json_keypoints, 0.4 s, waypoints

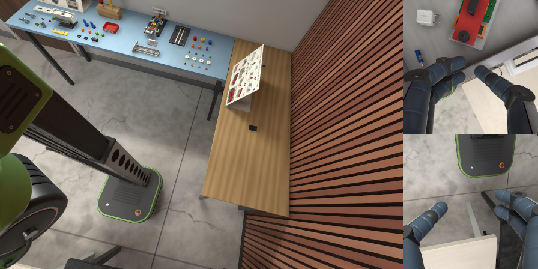R 117 -260 166, -4 16 -99, -3 99 16, 62, tips 0 -40 145, 12 39 146, -12 39 146. L 709 31 575, 9 41 -91, 86 -49 -13, 11, tips 0 14 146, 12 -15 147, -12 -14 147. Base. Camera 24 485 1069, -41 1 -91, -23 97 11
{"right": {"points": [121.0, -279.3, 284.0, 117.9, -300.2, 159.0, 115.4, -219.5, 172.4], "thumb": [0.0, -40.0, 145.5], "index": [11.5, 38.8, 146.3], "middle": [-11.5, 39.1, 146.3]}, "left": {"points": [697.4, -17.7, 683.7, 721.8, 23.5, 572.6, 695.4, 38.7, 576.7], "thumb": [0.0, 13.6, 146.0], "index": [11.5, -14.7, 146.6], "middle": [-11.5, -13.8, 146.9]}, "base": [0.0, 0.0, 0.000]}

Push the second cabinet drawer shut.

{"right": {"points": [120.8, -279.7, 284.0, 117.8, -300.6, 158.9, 115.3, -219.7, 172.4], "thumb": [0.0, -40.9, 145.5], "index": [11.5, 38.2, 146.5], "middle": [-11.5, 39.4, 146.3]}, "left": {"points": [636.3, -117.5, 639.5, 678.0, -43.5, 553.7, 655.6, -31.0, 557.6], "thumb": [0.0, 12.2, 145.1], "index": [11.5, -11.4, 146.5], "middle": [-11.5, -11.5, 146.7]}, "base": [-0.1, 0.0, 0.000]}
